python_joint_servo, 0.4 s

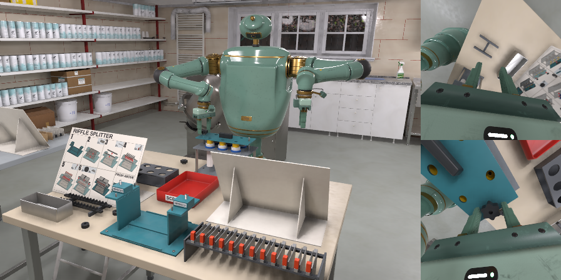R joints 80 45 -99 126 -137 97 -10, 327 -165 210, 0 0 -100, 89 -46 0, 46. L joints 100 74 -104 126 121 -102 11, 342 324 299, 0 0 -100, 96 30 0, 40. Torso joints 504. Base. Camera 1939 570 663, -88 -38 -27, -40 92 1
right.servo_j([1.388, 0.790, -1.724, 2.199, -2.386, 1.699, -0.170])
right.gripper.move(0.046)
left.servo_j([1.752, 1.288, -1.810, 2.206, 2.106, -1.777, 0.195])
left.gripper.move(0.040)
torso.move(0.504)
base.move(0.000, 0.000, 0.000)

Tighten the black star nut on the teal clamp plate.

right.servo_j([1.388, 0.791, -1.724, 2.200, -2.385, 1.700, -0.169])
right.gripper.move(0.041)
